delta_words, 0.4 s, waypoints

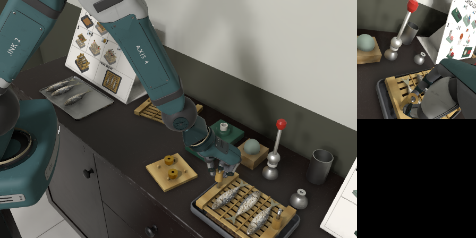R 110 648 643, -4 98 18, 99 7 -15, 7, tips 15 31 124, 16 60 126, 7 45 63. Base. Camera 1597, 0 60 80, 100 -1 0

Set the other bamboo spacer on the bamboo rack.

R down 19 tipaway 0 close 7t501512497i502488496m500500500 B500500500
